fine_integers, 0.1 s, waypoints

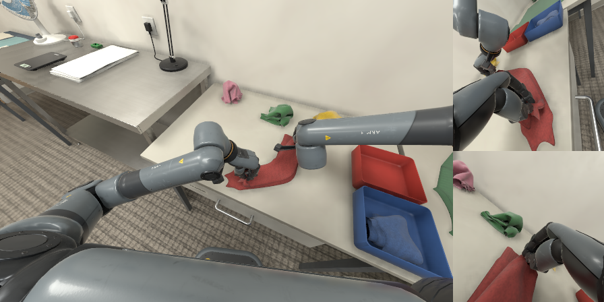R 584 -235 845, 44 -12 -89, 85 -24 46, 0, tips 16 51 119, 24 55 124, 6 57 124, -13 52 121. L 386 -28 844, 0 0 -100, -30 95 0, 0, tips 16 -46 120, 24 -58 125, 6 -57 124, -13 -52 121. Base. Head 6 52. Camera 125 8 1314, 61 6 -79, 10 -99 0
58413,-23467,84455,21835,16470,4022,0,1602,5124,11878,2426,5535,12361,560,5692,12442,-1302,5199,12080,38577,-2823,84382,-4845,31035,11,0,1642,-4645,12048,2448,-5802,12476,560,-5705,12429,-1301,-5203,12119,0,0,0,1041,9077

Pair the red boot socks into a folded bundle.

58620,-23325,84221,21834,16472,4022,92,2086,7085,10658,2236,3752,11493,560,4615,11921,-1327,5285,12083,38678,-2667,84148,-4807,31020,46,0,2151,-7261,10538,2251,-3723,11556,560,-4621,11924,-1309,-5192,12118,2,-1,-5,1022,9072
